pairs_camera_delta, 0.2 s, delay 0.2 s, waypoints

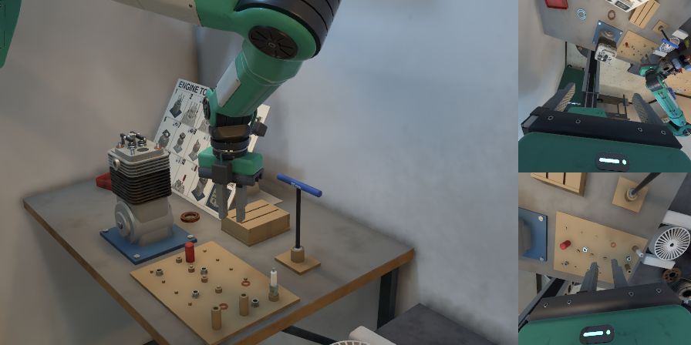R -51 77 1046, 1 93 38, 91 15 -38, 26. L -168 -445 1239, -27 95 -13, 79 14 -60, 110. Base. Camera 610, -1 -93 -38

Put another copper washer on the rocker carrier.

R: position x=+23 y=+82 z=+15 rotation rx=+0.0 ry=-0.5 rz=-0.4 | L: position x=+0 y=+0 z=+1 rotation rx=+0.0 ry=-0.1 rz=+0.2 | base forward=+1 left=+0 turn_left=+0.0
